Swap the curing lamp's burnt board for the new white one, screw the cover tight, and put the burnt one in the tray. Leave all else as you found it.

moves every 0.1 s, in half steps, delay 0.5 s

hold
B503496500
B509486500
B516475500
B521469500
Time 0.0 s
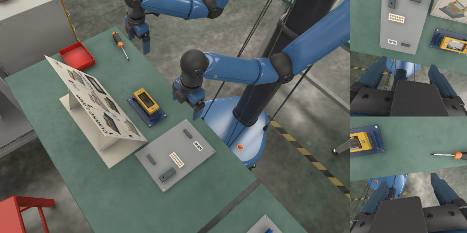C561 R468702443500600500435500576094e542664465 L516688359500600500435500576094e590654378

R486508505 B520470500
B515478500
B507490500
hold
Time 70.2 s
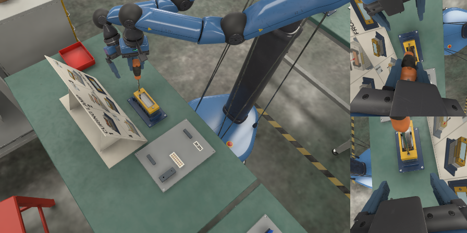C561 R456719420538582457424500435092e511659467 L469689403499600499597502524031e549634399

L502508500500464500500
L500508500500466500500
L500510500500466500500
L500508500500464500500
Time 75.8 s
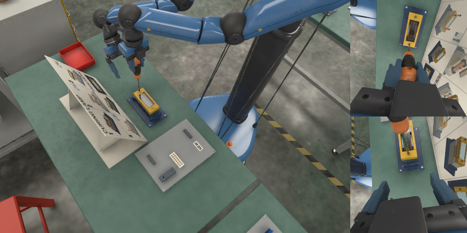C561 R456719420538582457424500435092e511659467 L469689403500600501428500431031e549634399

L502494500
L500494500
L500496500
hold
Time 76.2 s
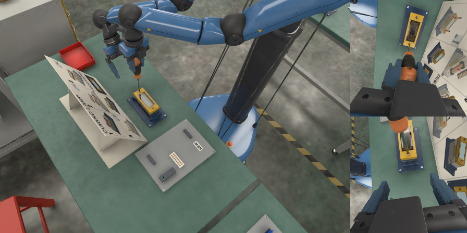C561 R456719420538582457424501435092e511659467 L469689403500600501426500433031e549635399

hold
hold
hold
hold
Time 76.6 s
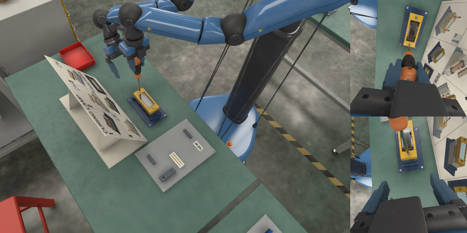C561 R456719420538582457424500435092e511659467 L470688403500600501425500434031e549634399

hold
L500498500500506500500
L500498500500536500500
L500498500500568500500
L502498500500580500500
L502498500500582500500
L502500498500584500500
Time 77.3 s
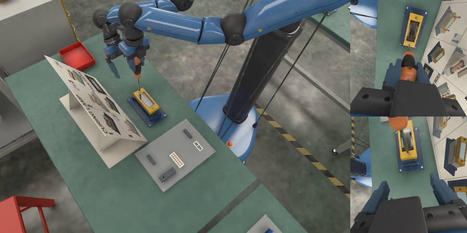C561 R456719420538582457424501435092e511659467 L470688403500600501425500434031e549634399

L500500498500584500500
L500500498500582500500
L500498500500582500500
L500498504498584500500
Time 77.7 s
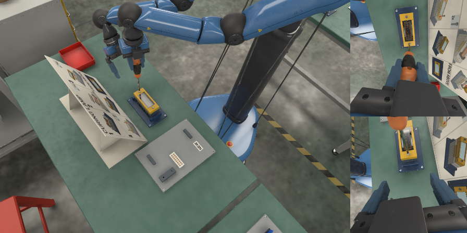C561 R456719420538582457424501435092e511659467 L470688403500600501402500478031e549634399

L500498502498584500500
L502498498500584500500
L502498498500584500500
L500500500500582500500
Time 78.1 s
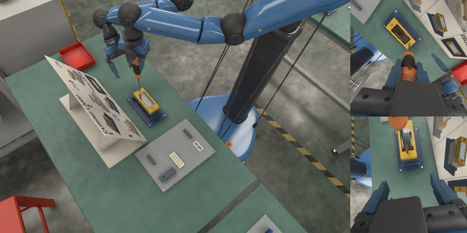C561 R456719420538582457424501435092e511659467 L469688402501600500409500541031e549634399

L500500500500582500500
L500498502498584500500
L500498502498584500500
L502500498500584500500
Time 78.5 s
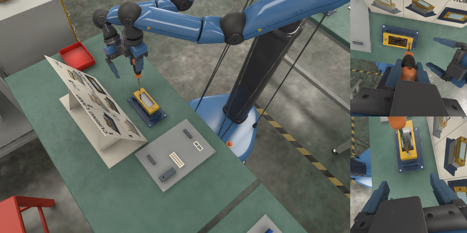C561 R456719420538582457424501435092e511659467 L469688403500600499452501588031e549634399

L502500498500584500500
L502500502498582500500
L500498502498576500500
L500498500500548500500
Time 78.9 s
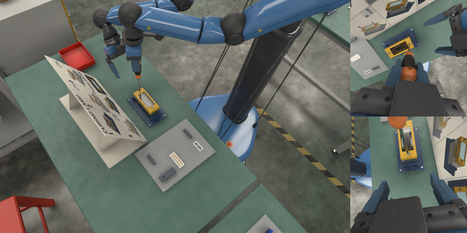C561 R456719420538582457424501435092e511659467 L469688403500600499514501599031e549634399

hold
L500500500500502500500
hold
hold
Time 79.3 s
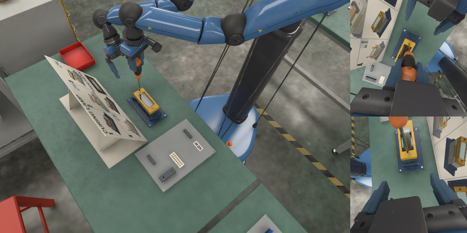C561 R456719420538582457424501435092e511659467 L470688403499600499570502572031e550635399

hold
hold
hold
L500498500
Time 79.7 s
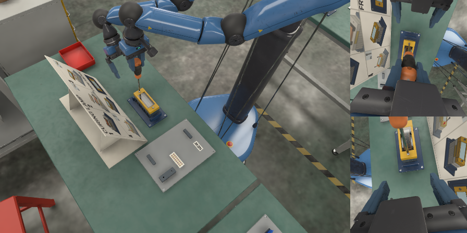C561 R456719420538582457424501435092e511659467 L469688403499600499579502561031e550635399

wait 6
L500500500
L500502500
L500504500
L500504502
L500504502
L502504500
L502506500
hold
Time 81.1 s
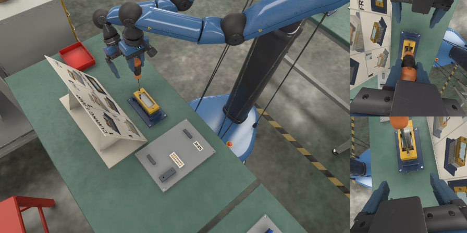C561 R456719420538582457424501435092e511659467 L469688403499600499579502561031e550635399

L500506500
hold
hold
hold
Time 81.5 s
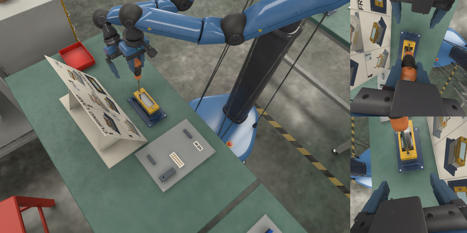C561 R456719420538582457424500435092e511659467 L469689403499600499579502561031e550635399

hold
L502508500
hold
hold
L502510500500490500500
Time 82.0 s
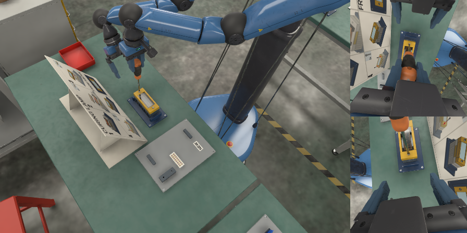C561 R456719420538582457424500435092e511659467 L469689403499600499579502561031e549634399

L502510500500468500500
L498510496502452498500
L498510496502448498500
L502510500500446500500
L502510500500446500500
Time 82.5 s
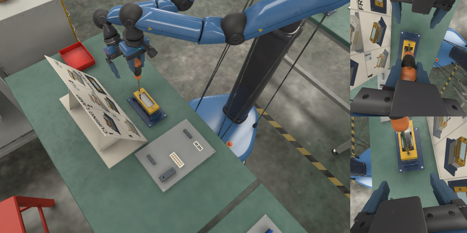C561 R456719420538582457424500435092e511659467 L469689403499600499577502564031e550635399

L502510500500448500500
L502508500500448500500
L502508500500446500500
L502510500500446500500
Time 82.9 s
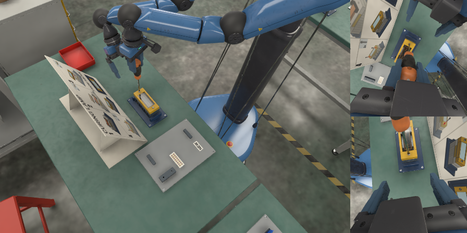C561 R456719420538582457424500435092e511659467 L469689403500600499548501588031e549634399

L502510500500448500500
L502510500500448500500
L502508498502446500500
L502510498502446500500
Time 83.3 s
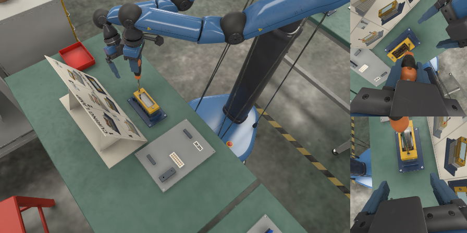C561 R456719420538582457424500435092e511659467 L469689403500600499510501600031e549634399

L498510500500448498500
L498510500500448498500
L502510500500446500500
L502510500500446500500
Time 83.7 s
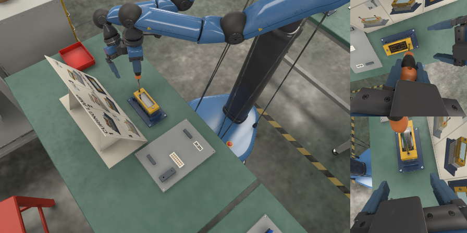C561 R456719420538582457424500435092e511659467 L469689403500600499470501595031e549634399

L502510500500448500500
L502510500500448500500
L502508498502446500500
L502510498502446500500
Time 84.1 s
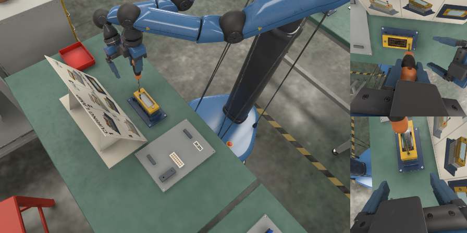C561 R456719420538582457424500435092e511659467 L469689403501600499435501576031e548633399

L502510500500448500500
L502510500500448500500
L502510500500446500500
L502508500500446500500
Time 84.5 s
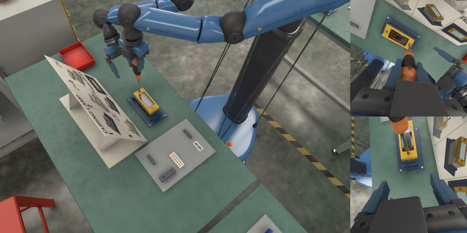C561 R456719420538582457424500435092e511659467 L469689403501600500411501545031e548633399

L502510500500448500500
L498510500500448498500
L498510500500446498500
L502508500500446500500
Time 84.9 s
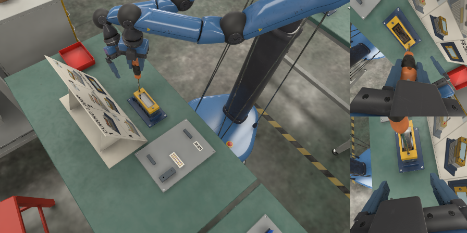C561 R456719420538582457424500435092e511659467 L469689403500600500400500506031e549634399

L500510500500448500500
L500510500500448500500
L502504500500460500500
L504498500500486502500
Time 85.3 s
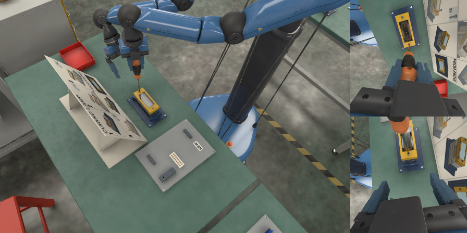C561 R457718420537582457424500435092e511659467 L469689403501600501406501467031e548633399

L502498500500504500500
L502498500500508500500
L502496500500506500500
hold
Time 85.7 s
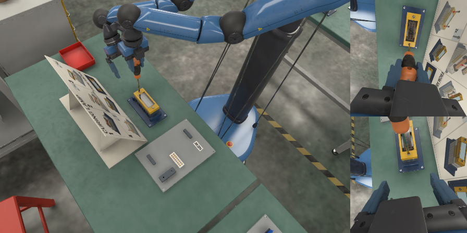C561 R456719420538582457424500435092e511659467 L469689403500600501423501436031e549633399

L502494500
L500494500
L500496500
hold
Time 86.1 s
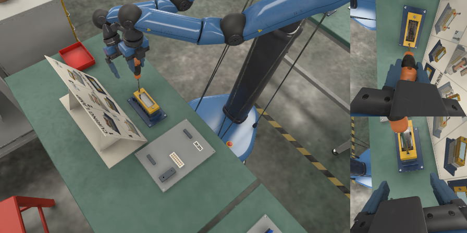C561 R456719420538582457424501435092e511659467 L469689403500600501421500439031e549634399

hold
hold
hold
L500498500
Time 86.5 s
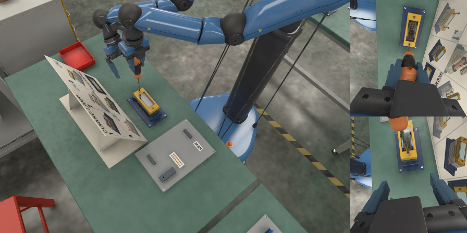C561 R456719420538582457424501435092e511659467 L469688403500600501421500439031e549634399

hold
L500498500500520500500
L502498500500554500500
L502498498500576500500
L502498498500582500500
L500498500500582500500
L500500500500582500500
L500500500500584500500
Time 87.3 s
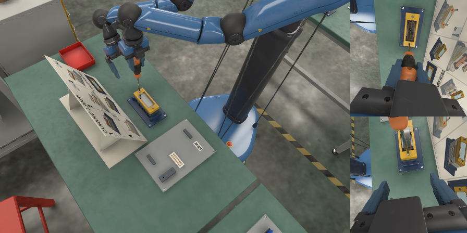C561 R456719420538582457424501435092e511659467 L469688403500600501411501455031e549634399

L500500500500584500500
L500498502498584500500
L502498502498584500500
L502500500500582500500
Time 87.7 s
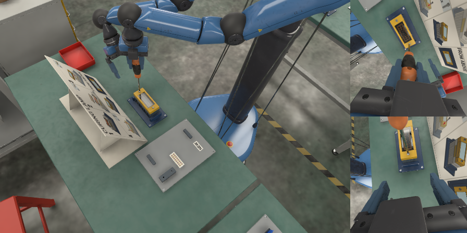C561 R456719420538582457424501435092e511659467 L469688403501600500401501517031e549634399

L502500500500582500500
L500498498500584500500
L500498498500584500500
L500498502498582500500
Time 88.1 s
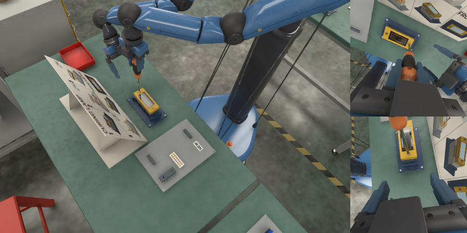C561 R456719420538582457424501435092e511659467 L469688403501600499431501573031e549634399

L500500502498584500500
L500500498500584500500
L502498498500584500500
L500498498500584500500
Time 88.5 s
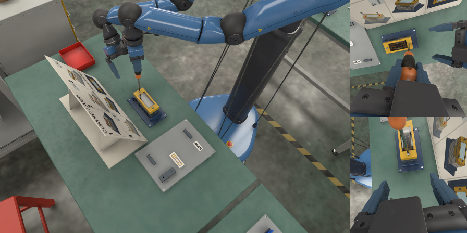C561 R456719420538582457424501435092e511659467 L469688403500600499488501599031e549634399

L502500502498582500500
L502498502498564500500
L502498500500530500500
hold
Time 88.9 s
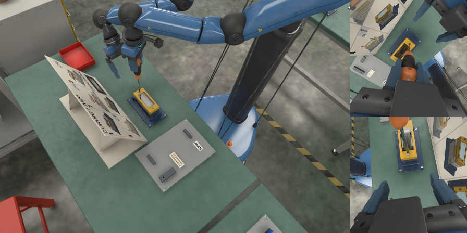C561 R456719420538582457424501435092e511659467 L469688403499600499550501587031e550635399

L500500500500500500500
hold
hold
hold
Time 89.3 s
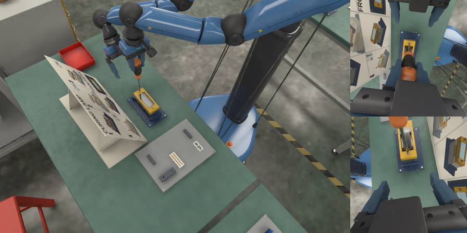C561 R456719420538582457424501435092e511659467 L469688403499600499583502556031e550635399

hold
L500498502
hold
hold
L500500502
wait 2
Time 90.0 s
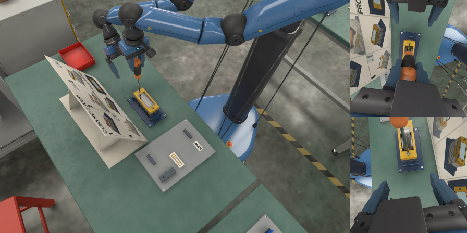C561 R456719420538582457424501435092e511659467 L469688403499600499583502556031e550635399

hold
hold
hold
hold
L502498498
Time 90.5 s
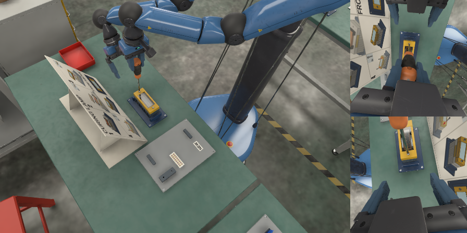C561 R456719420538582457424501435092e511659467 L469688403499600499583502556031e550635399

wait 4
L500498500
hold
hold
hold
L500500500
L500502500
L502504500
L502504500
L500504500
L500506500
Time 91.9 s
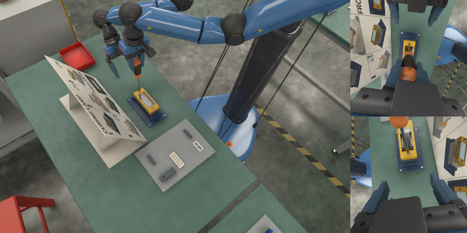C561 R456719420538582457424501435092e511659467 L469688403499600499583502556031e550635399

L500506500
hold
hold
L500506500
